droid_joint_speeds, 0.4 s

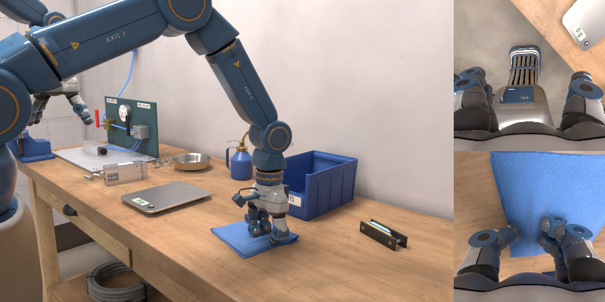R joints 46 43 -20 90 7 32 -95, 286 -600 24, 1 0 -100, 86 51 1, 23, tips 0 -22 114, 15 23 116, -15 23 116. L joints -50 45 -22 91 -2 58 123, 440 -81 256, 0 0 -100, 0 -100 0, 115, tips 0 72 116, 15 -71 117, -15 -71 117. Torso joints 287. Camera -481 -541 385, 97 4 -23, 4 -100 0

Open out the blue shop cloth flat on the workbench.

[0.00, 0.01, 0.00, 0.00, 0.00, -0.01, 0.00, 1.00, 0.000, 0.015, -0.007, 0.000, -0.018, -0.005, 0.000, -0.015, -0.006, 0.00, 0.00, 0.00, 0.00, 0.00, 0.00, 0.00, 0.00, 0.000, 0.000, 0.000, 0.000, 0.000, 0.000, 0.000, 0.000, 0.000, 0.000]
